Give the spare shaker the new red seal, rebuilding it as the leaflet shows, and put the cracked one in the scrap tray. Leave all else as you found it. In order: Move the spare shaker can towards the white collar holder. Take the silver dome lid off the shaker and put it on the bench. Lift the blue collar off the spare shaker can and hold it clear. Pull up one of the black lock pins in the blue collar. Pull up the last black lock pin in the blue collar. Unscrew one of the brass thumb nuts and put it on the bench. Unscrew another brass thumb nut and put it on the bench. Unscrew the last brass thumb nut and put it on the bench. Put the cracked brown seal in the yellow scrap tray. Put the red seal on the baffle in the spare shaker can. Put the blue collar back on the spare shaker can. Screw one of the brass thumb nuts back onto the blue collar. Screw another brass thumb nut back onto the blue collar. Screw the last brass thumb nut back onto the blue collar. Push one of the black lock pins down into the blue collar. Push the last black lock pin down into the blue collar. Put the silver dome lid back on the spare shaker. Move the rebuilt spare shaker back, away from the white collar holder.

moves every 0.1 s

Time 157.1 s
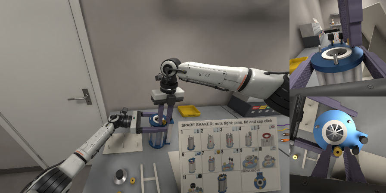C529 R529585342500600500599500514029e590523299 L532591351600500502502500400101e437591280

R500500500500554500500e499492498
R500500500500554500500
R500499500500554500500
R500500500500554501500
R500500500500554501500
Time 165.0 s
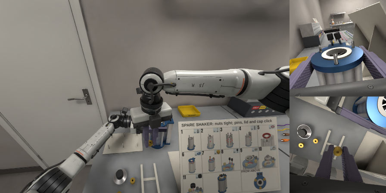C529 R509590313500600500595500530020e583521300 L532591351600500502502500400101e437590280

R474541462500509500500
R476544465499508500500
R477545468499508501500
R479546470500508501500e474519505
R483543475500507501500e475518503
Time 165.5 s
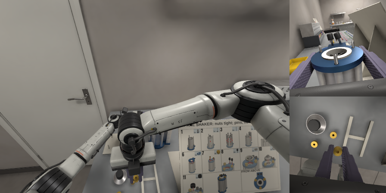C529 R496615294501600500599499514020e568530304 L532591351600501502502500400101e437590280

R488537481500505501500
R493528489500504501500
R497520495
R499513499
R500508500
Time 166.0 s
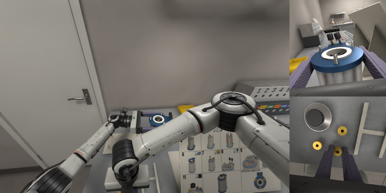C529 R493630288500600500600500508020e562538304 L532591351600500502502500400101e437590280

R500504501
hold
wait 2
R500501500500500500515
R500501500500500500513
hold
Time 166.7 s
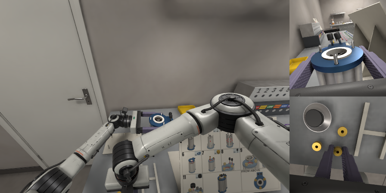C529 R493631288500600500600500508020e562539304 L532591351600501502502500400101e437590280

hold
hold
R500500500
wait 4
R500499500 L500499500
R500497500 L500497500
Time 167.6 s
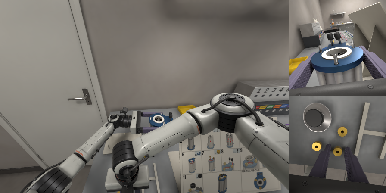C529 R493630288500600499600500508033e562539304 L532591351600501502502500400101e437590280

R500495500 L500495500
R500494500 L500493500
R500495500 L500493500
R500495500 L500493500
R500495500 L500494500500500499500
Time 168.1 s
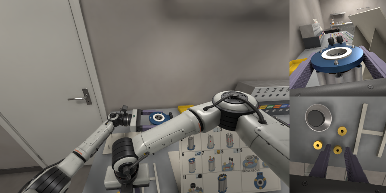C529 R493627288500600500600500508033e562537304 L532588351600501502502500400101e436590280

R500495499 L500494500
R500495499 L500494500
R500495500 L500494500
R500495500 L500494500
R500495500 L500494500
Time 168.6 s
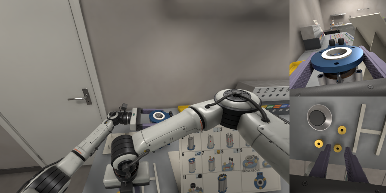C529 R493625288500600500600500508033e563536304 L532585351600500502502500400101e436589280

R500495500 L500494500
R500495500 L499494500
R500496500 L499496499
L500498499
hold
hold
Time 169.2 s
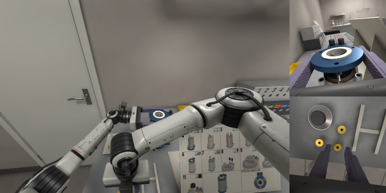C529 R493623288500600500600500508033e563534304 L532583351600500502502500400101e435589281

L500497500
L499495500
R501498501500501500500 L496492500
R502493504500502500503 L490490500
R505482511501507500500 L479491501
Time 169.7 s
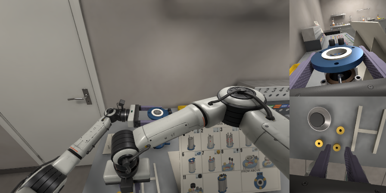C529 R493620289500600500600500505033e564534304 L528579351600500502502500400101e433588281

R509471519501512500494 L469494500
R513461527500515500500 L461497500
R517455533500519499488 L456498500
R519454536500520499500 L455499500
R519456538500520500487 L455499500
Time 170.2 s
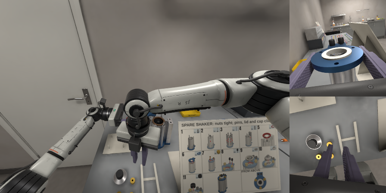C529 R502597307500600500596500472019e575523302 L505578351600500502502500400101e421588278

R520459541500520500500 L458499500
R522463544500520500497e511483493 L463498500
R524468547500520499500 L473499500
R525473549500520499500 L482499500
R525480551501520500500 L492499500
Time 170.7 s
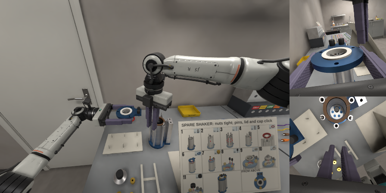C529 R514579333500600499578500437016e581516299 L489578351600500502502500400101e414585275

R525488551501519500500
R522500544501516499500 L500500500
R517511534501512499500
R509514520501507499500
R503512508501503500500
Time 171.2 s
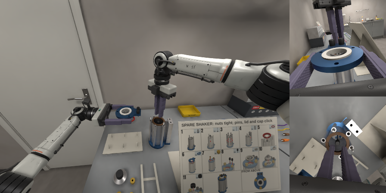C529 R523581351500600499561499421016e578519300 L489578351600500502502500400101e413585275

R501507502
hold
hold
hold
R500505500
R500511500
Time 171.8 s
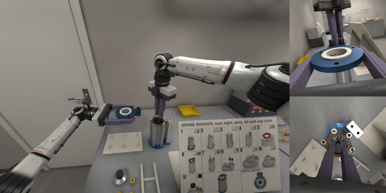C529 R523583351500600500561500421016e579520301 L489578351600500502502500400101e413585275

R500516500
R500518500
R500517500
R500513500500500500513
R500507499
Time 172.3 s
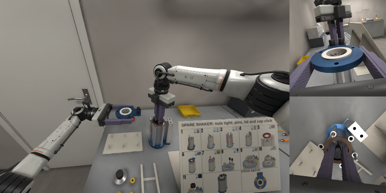C529 R523592351500600500561500421016e580524301 L489578351600500502502500400101e413585275

hold
hold
hold
hold
hold
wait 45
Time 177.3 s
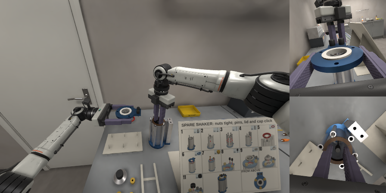C529 R523592351500600500561500421026e580524301 L489578351600500502502500400101e413585275

R500495500
R500490500
R500485500
R500482500
R500481500
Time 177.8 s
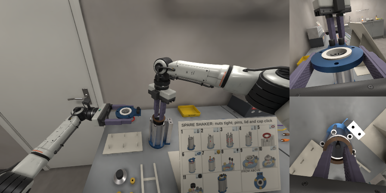C529 R523585351500600500561500421026e579522301 L489578351600500502502500400101e413585275

R500482500e497488497
R500485500
R500489500
R500494500
hold
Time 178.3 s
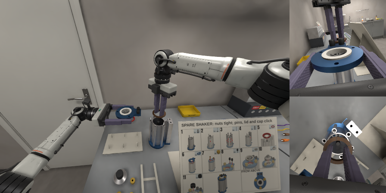C529 R523579351500600500561500421026e578518300 L489578351600500502502500400101e413585275

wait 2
R501500499
B500500502
R502499500 L498499500 B500500504
R502499499500501500500 L497499500 B501500505
R503500499 L497499500500499500500 B501500506
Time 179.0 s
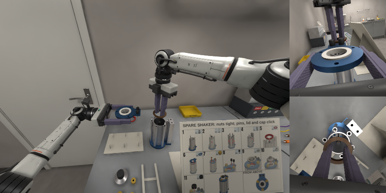C529 R524579351500600500560500420026e579518300 L488578351600500502502500400101e413585275

R505500499500501500500 L498500500 B501500507
R506500498 L497500499 B501500508
R507500497500502500500 L497499499 B501500510
R508500497 L497499499 B501500511
R509500497500502500500 L497499499500499500500 B501500512
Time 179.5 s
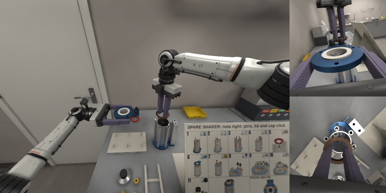C529 R528579349500600500558500419026e583518299 L487578351600500503503500400101e412585275

R511500497500502500500 B502500513
R512499496500502500500 L497500500 B502500515
R513500496500503500500 L497500500 B502500516
R514500495500503500500 L497499500500499500500 B502500516
R515499494500503500500 L498499499 B502500517
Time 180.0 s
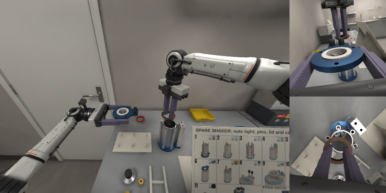C529 R535579347500600500554500416026e591517296 L485578351600500505505500400101e411586274

R515500494500503500500 L498500499 B502500519
R516500494500504499500 L498499499 B502500520
R517500493500504499500 L498499500 B502500520
R518500492500504500500 B503500520
R520500492499504500500 L499499500 B503500521
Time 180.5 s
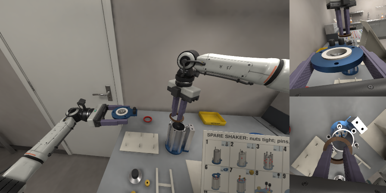C529 R545579344500600501548501412026e600517292 L485578350600500505505500400101e411586273

R520500492499504500500 L499500500500499499500 B503500522
R519500491500504500500 L498500499 B502500523
R519499490500504500500 L498499499 B502500523
R520499490500504500500 B503500523
R521500489500505500500 B503500524
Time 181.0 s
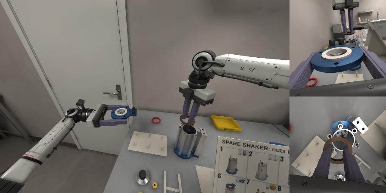C529 R556579339500600501540501409026e610518286 L484578350600500506506500400101e410586273

R521501489499505500500 L499500500 B503500524
R520500488499504500500e516499486 B503500524
R520499488500505500500 B503500524
R520500487500505500500 B503500524
R521500487500505500500 B503500524
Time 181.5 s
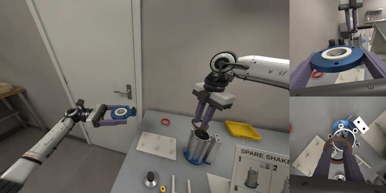C529 R568579332500600501532501405026e620519278 L483578350600500506506500400101e410586273

R521500486499505500500 B503500524
R520500486499504499500 B502501524
R519500486500504499500 B502501523
R518500485500505500500 B503500523
R520500485500505500500 L502500500 B503500523
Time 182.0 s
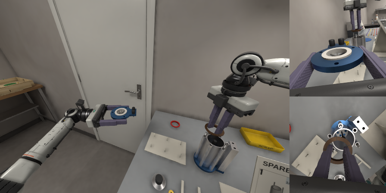C529 R579579324500600501523501403026e629522269 L483578350600500506506500400101e410586273

R520500486499505500500 B503500522
R517499486499505500500 L502499500 B502500521
R516500486500504500500 L501499500 B502500521
R517500485500504500500 L502499499 B502500520
R516500485500504500500 B503500519
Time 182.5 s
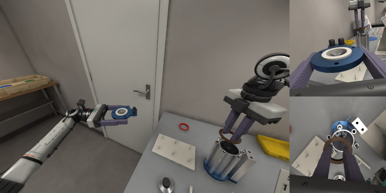C529 R589579316500600501514501401026e635526259 L484578350600500506506500400101e410586273

R514500486500504500500 L502500500 B503500518
R513500487499504500500 L502500501500501500500 B502500518
R513500487499504500500 B501500517
R512500487500503500500 L502499500 B502500515
R512499488500503499500 L503499500 B502500514
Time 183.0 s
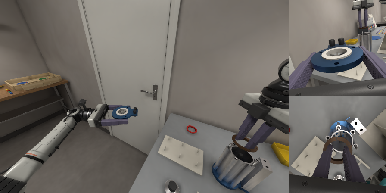C529 R596579309500600501507501400026e640530251 L485578351600500505505500400101e411586273

R511500489500503499500 L503499500 B502500513
R509500489500503500500 L502499500500501500500 B501500513
R509500490499503500500 L502499500 B501500511
R508500491499503500500 L502499500 B501500510
R507500491 L503500501 B501500509
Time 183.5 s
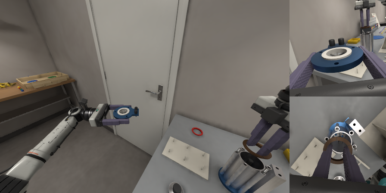C529 R601579303500600500501500400026e642533245 L487578351600500504504500400101e411586274

R506500492500502500500 B501500507
R506500493 L503500500500501500500 B501500506
R505500494500501500500 L503500500 B501500505
R504500496500501500500 L503499500 B500500503
R503499497500501500500 L503499500 B500500502
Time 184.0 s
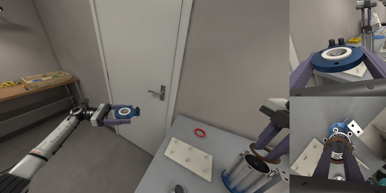C529 R604579300500600500499500400026e643536241 L488578351600500503503500400101e412586274

R502499497500501500500 L503499500500501500500
R502500498 L503500501
R502501498
L501499500
hold
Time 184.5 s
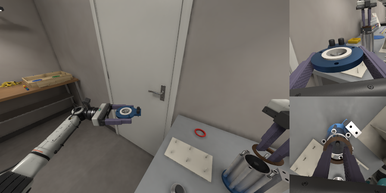C529 R604579299500600500498500400026e643536240 L489578351600500502502500400101e413585275

hold
R500500500
hold
R505500500
R512500501
R525500502
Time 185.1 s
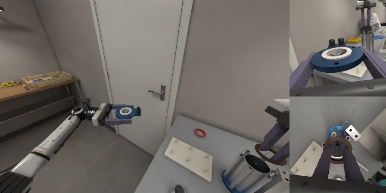C529 R608579300500600500498500400026e643537239 L489578351600500502502500400101e413585275

R538500503
R547501504
R551502505
R553504505
R553507504
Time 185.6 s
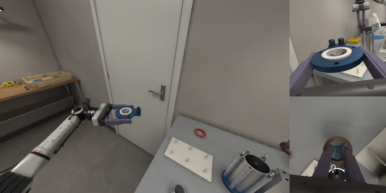C529 R635580302499600500498500400026e644540233 L489578351600500502502500400101e413585275

R553510505501500498500
R553512505501500497500
R553515505501500497500
R552517506502500496500
R551518506503500495500
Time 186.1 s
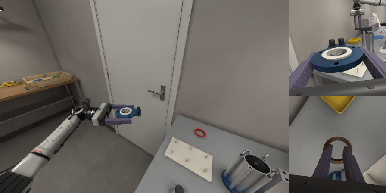C529 R664588305503600502498502400026e644540233 L489578351600500502502500400101e413585275

R551519506503500494500
R548520506503500494500
R544521506503500494500
R540520506503500495500
R536520505503500495500
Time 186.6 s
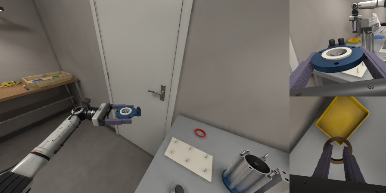C529 R689600308511599507498507400026e643540238 L489578351600500502502500400101e413585275

R532519505503500495500
R529518504503500496500
R523514504502500496500e498496512 Le500500500
R516510503
R509504503502500498500
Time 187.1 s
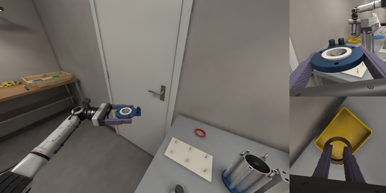C529 R701608310516598510499510401026e642538245 L489578351600500502502500400101e413585275

hold
hold
R500500501500500500500
hold
R500500500
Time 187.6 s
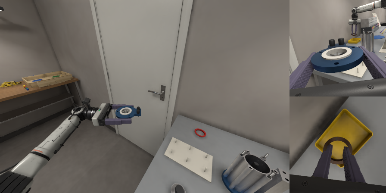C529 R702608310517598510499511401026e642539246 L489578351600500502502500400101e413585275

hold
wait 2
Re499496501
hold
Re499494501 Le500500500
hold
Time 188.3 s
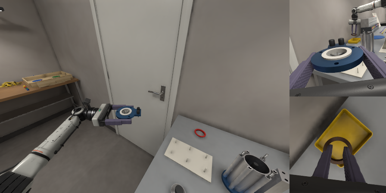C529 R702609310517598510499511401026e642537246 L489579351600500502502500400101e413585275

Re499495501 L500499500
hold
hold
hold
hold
R500506499
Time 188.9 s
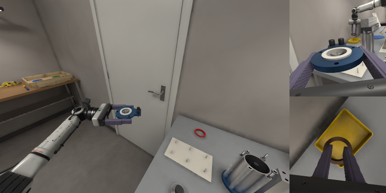C529 R702608310517598510499511401026e642536246 L489578351600500502502500400101e413585275

R500512499
R500518499
R500521500500499500500
R500522500
R500521500
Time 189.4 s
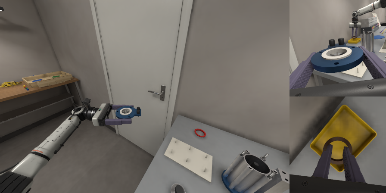C529 R702618310517598510500510401026e641538247 L489578351600500502502500400101e413585275

R500521500e500508504
R500521500e500509504
R500517500e500507504
R500512500e499505504
R500507500e499503503
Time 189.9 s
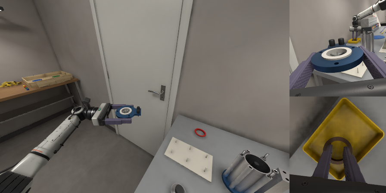C529 R702627310517598510500511401026e641541250 L489578351600500502502500400101e413585275

Re500501501
hold
hold
R500500499500500500490
hold
hold
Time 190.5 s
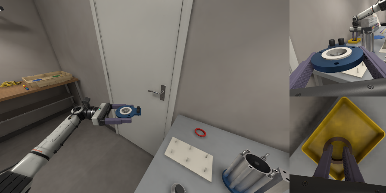C529 R702628310517598510500511401016e641541250 L489577351600500502502500400101e413585275

hold
hold
hold
R500495500
R500488500
R498480501
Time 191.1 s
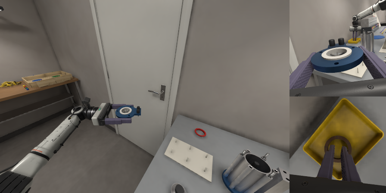C529 R702625310517598510500511401016e641540249 L489577351600500502502500400101e413585275

R494475501499500501500
R483476503499500502500
R471480506498500503500
R460484508497501505500
R452488511496501507500
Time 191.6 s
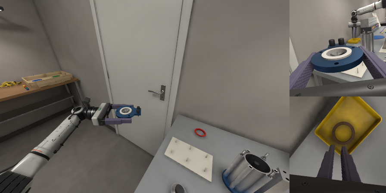C529 R689613312512599508499508400016e642538243 L489577351600500502502500400101e413585275

R448491511495500507500
R447491512496500507500
R448490515497500506500
R449491520497500505500
R449493527498500504500
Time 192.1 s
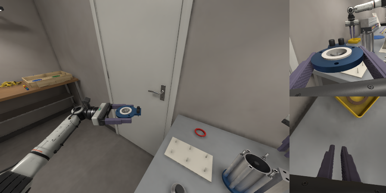C529 R661608320502600501498501400016e641536247 L489577351600500502502500400101e413585276

R451495533
R452499536
R451502537
R452505537
R452508537
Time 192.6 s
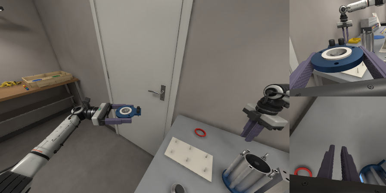C529 R633608340501600500498500400016e633532265 L489577351600500502502500400101e413585275

R452510537
R453512537
R453514536
R455516535
R461518531
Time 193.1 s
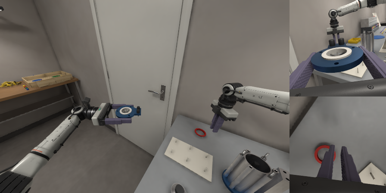C529 R607615360500600499498499400016e616534287 L489577351600500502502500400101e413585275

R469519524
R482516514
R492511507
R498506503
hold
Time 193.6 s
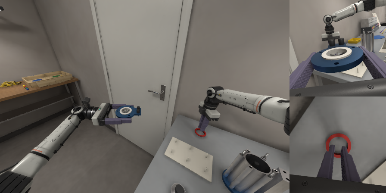C529 R597623367500600500498500400016e605540294 L489577351600500502502500400101e413585275

R500499500
R500499500
hold
hold
R501502499
R502505498
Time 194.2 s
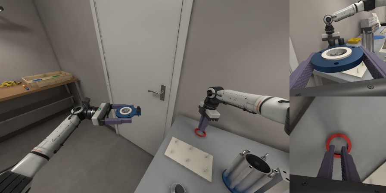C529 R597623367500600500498500400016e606540294 L489577351600500502502500400101e413585275

R501511499
R501515499
R500515499
R500512500500500500514
R500507500
